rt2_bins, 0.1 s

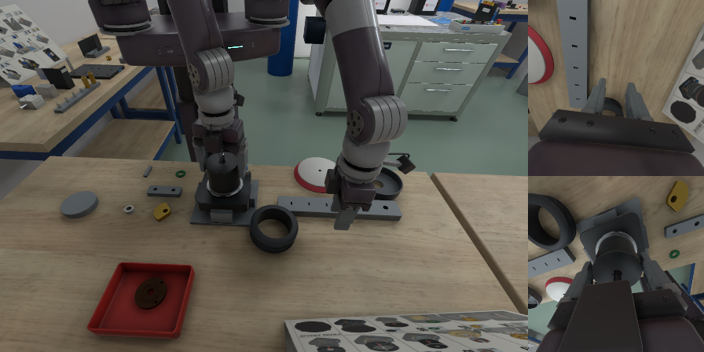R 411 -26 121, -1 0 -100, -49 -87 0, 85. L 600 181 96, 0 0 -100, 93 -35 0, 36. Base. Camera 851 -71 499, -69 23 -68, 30 95 2

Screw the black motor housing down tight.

0 128 128 128 128 128 170 25 128 128 128 128 128 128 157 128 128 128
